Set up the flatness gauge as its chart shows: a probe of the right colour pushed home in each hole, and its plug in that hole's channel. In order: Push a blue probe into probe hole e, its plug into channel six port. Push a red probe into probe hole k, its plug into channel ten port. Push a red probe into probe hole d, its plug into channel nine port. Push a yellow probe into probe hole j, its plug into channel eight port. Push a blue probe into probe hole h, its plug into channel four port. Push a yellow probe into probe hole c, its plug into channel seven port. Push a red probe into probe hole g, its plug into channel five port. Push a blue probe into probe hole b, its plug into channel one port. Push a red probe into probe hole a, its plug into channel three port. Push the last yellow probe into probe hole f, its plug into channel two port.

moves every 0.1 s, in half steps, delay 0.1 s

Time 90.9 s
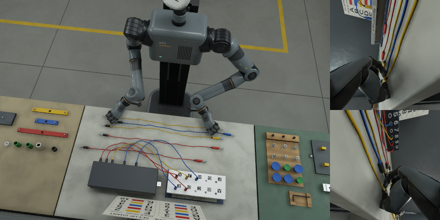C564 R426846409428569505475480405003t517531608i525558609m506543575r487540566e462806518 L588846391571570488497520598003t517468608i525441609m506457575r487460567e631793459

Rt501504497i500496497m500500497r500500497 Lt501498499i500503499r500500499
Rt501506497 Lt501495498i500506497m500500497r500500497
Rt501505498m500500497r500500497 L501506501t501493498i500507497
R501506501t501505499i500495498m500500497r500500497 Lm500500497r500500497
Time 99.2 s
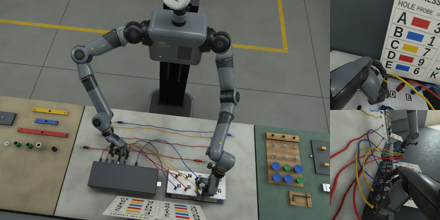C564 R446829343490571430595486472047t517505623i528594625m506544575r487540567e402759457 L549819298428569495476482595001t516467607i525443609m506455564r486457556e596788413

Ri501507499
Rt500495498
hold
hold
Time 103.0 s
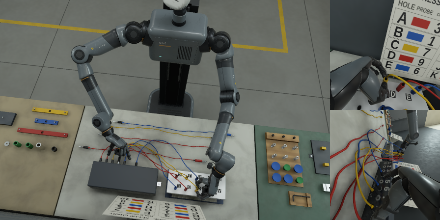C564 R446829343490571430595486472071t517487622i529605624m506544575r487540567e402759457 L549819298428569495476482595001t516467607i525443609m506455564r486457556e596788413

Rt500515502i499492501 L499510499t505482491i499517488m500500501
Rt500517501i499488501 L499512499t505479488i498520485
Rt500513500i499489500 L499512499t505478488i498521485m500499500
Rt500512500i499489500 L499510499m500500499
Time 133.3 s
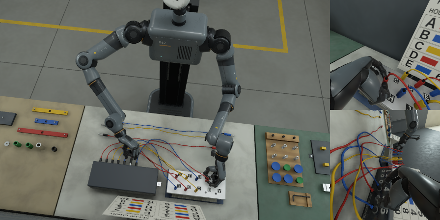C564 R463829341490570429595486473017t517522624i525567625m506544575r487540566e406767454 L563821310436570470445485582002t517467607i525444609m506455563r486457556e604800432

Rt500503500i500501500m500500499r500500501
Rt501508499i500496499r500500499
Rt500498501i501509502m500500502r500500501
L500514497
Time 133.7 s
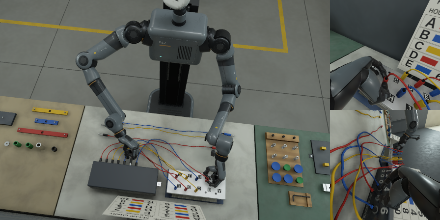C564 R463829341490570429595486473006t517529623i525559623m506544573r487540566e406767454 L563821310436570470445485582002t517467607i525444609m506455563r486457556e604800432

Rm500500501 L500518497
Ri500502501 L500520500
L501524499
L500526497
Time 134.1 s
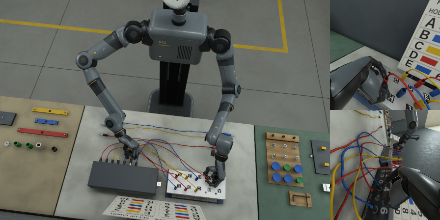C564 R463829342490570429595486473010t517528623i525565625m506544575r487540566e406767454 L563822310436570469445485582002t517467607i525444609m506455563r486457556e604800432

L499528499
L500524497
L501526499
L501528499
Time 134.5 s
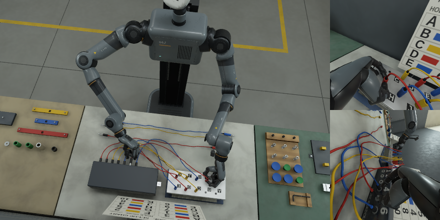C564 R463829342490570429595486473011t517528623i525566625m506544575r487540566e406767454 L563823310435570469445485582002t516467607i525444609m506455563r486457556e603800432

R499506496
R499510499500502500500 Li498520485
R499516499
R499522499499502501500
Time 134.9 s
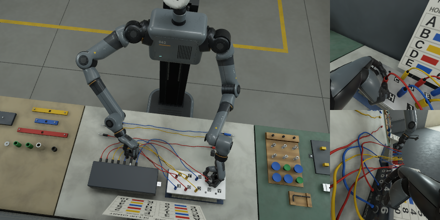C564 R462829342490570429595486472011t517528623i525565625m506544575r487540566e407768454 L563823310435570469445485582002t516468607i525444609m506455563r486457556e603800432

R499524496
R502526496
R500522494
R502516496
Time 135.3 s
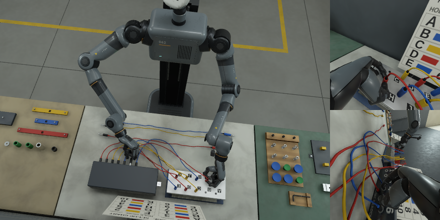C564 R462834342489569429595486472011t517528623i525565625m506544575r487540566e408772456 L563823310435570469445485582002t516467607i525444609m506455563r486457556e603801432

R502510496
hold
hold
hold
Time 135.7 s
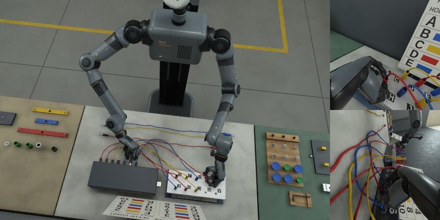C564 R462836343489569429595486472011t517528623i525565625m506544575r487540566e409774456 L563823310435570469445485582002t516467607i525444609m506455563r486457556e603801432

hold
hold
R502504493
R502506490
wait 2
Ri500499500
Rt500505500i500494500 L500526497t504481491i499517488
L500522497t503484493i499515491
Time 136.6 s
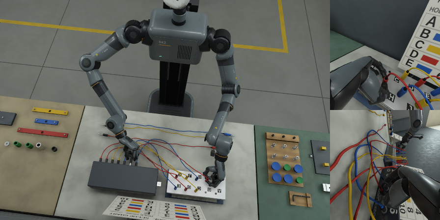C564 R462836342489569429595486472011t517528623i525565625m506544575r487540566e409774455 L563823310435570469445485582002t516467607i525444609m506455563r486457556e603801432

Ri500494500 L500520497t503486494i499513492
Rt500504500i500494499 L500516497t503487495i499512493
Rt500504500i500494499 L500512497t502488495i499511493
Rt500502500i500496499 L500508497t502489496i499511494
